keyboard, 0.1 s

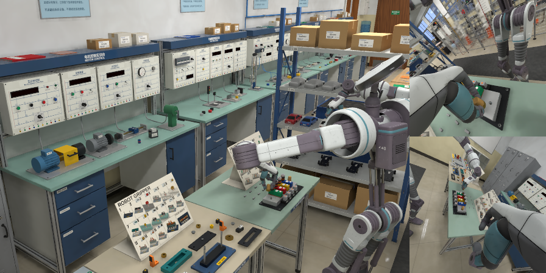R 883 783 2518, -1 100 0, -93 -1 -36, 22, tips 24 29 133, 25 88 135, 9 54 92. L 382 1055 2062, -1 100 0, -98 -1 -19, 8, tips 21 -37 153, 24 -74 155, 9 -56 79. Base. Camera 1169, 0 34 94, 100 0 0

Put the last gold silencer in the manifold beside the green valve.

L> d3 f6 s2 x8
